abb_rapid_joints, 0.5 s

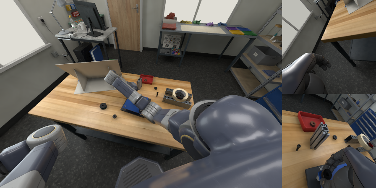R joints 0 48 -25 60 -19 -115 102, 568 -221 866, 1 0 -100, -6 -100 0, 19, tips 18 27 125, 25 61 125, 6 63 125, -10 43 56, -22 42 51. L joints 3 63 77 101 -26 -107 -85, 411 471 943, 0 0 -100, -100 -1 0, 73, tips 15 -3 125, 24 -91 126, 6 -91 126, -10 -40 66, -21 -39 60. Torso joints 580. Base. Head -30 50. Camera 103 -38 1437, 56 -32 -76, -50 -87 0
T_ROB_R: MoveAbsJ [0.1,47.5,-24.7,59.7,-19.1,-115.3,102.1], vmax, fine, tool0;
T_ROB_R: g_MoveTo 19.5;
T_ROB_R: Set_thumb [17.9,27.4,124.8];
T_ROB_R: Set_index [24.6,61.2,125.5];
T_ROB_R: Set_middle [6.3,62.5,124.8];
T_ROB_R: Set_ring [-10.0,43.1,55.7];
T_ROB_R: Set_little [-22.1,42.3,50.6];
T_ROB_L: MoveAbsJ [2.9,62.8,77.2,100.9,-25.8,-106.8,-85.1], vmax, fine, tool0;
T_ROB_L: g_MoveTo 72.8;
T_ROB_L: Set_thumb [15.1,-2.8,124.5];
T_ROB_L: Set_index [24.0,-90.6,125.5];
T_ROB_L: Set_middle [6.5,-90.6,125.6];
T_ROB_L: Set_ring [-9.7,-40.5,66.3];
T_ROB_L: Set_little [-20.9,-38.8,60.0];
Set_torso [580.3];
Set_base [0.0,0.0,0.0];
Set_head [-29.7,49.6];

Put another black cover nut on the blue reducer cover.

T_ROB_R: MoveAbsJ [-9.7,49.8,-4.2,52.3,-33.1,-115.7,105.3], vmax, fine, tool0;
T_ROB_R: g_MoveTo 4.4;
T_ROB_R: Set_thumb [16.9,46.6,118.8];
T_ROB_R: Set_index [21.9,49.5,121.3];
T_ROB_R: Set_middle [6.3,56.6,121.9];
T_ROB_R: Set_ring [-10.4,42.5,56.0];
T_ROB_R: Set_little [-21.6,41.9,51.0];
T_ROB_L: MoveAbsJ [2.9,62.8,77.3,101.0,-25.7,-106.8,-85.2], vmax, fine, tool0;
T_ROB_L: g_MoveTo 73.0;
T_ROB_L: Set_thumb [15.2,-2.0,124.5];
T_ROB_L: Set_index [23.9,-90.8,125.5];
T_ROB_L: Set_middle [6.4,-90.8,125.6];
T_ROB_L: Set_ring [-9.8,-40.5,66.4];
T_ROB_L: Set_little [-20.7,-38.7,60.0];
Set_torso [581.1];
Set_base [0.0,-0.1,0.0];
